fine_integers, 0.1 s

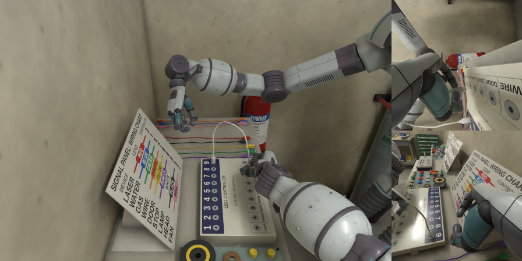R 773 -120 179, -41 22 -89, 45 89 1, 8, tips 24 38 133, 26 79 135, 9 54 92. L 564 -11 91, 57 -61 -55, 68 72 -10, 1, tips 25 -43 133, 28 -72 136, 8 -56 78. Base. Camera 703 747 761, 5 -83 -56, -100 -4 -3
77252,-12025,17878,-6186,-25951,-1638,785,2400,3826,13343,2634,7871,13514,853,5432,9239,56417,-1062,9111,7568,20657,-5377,85,2462,-4293,13285,2771,-7196,13564,841,-5641,7827,0,0,0

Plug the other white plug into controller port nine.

77263,-12036,17816,-6188,-25944,-1640,789,2409,3830,13353,2652,7918,13463,853,5437,9255,56427,-1280,7794,7652,20748,-5350,60,2619,-5003,12993,2886,-6399,13155,842,-5639,7838,-4,-12,-2
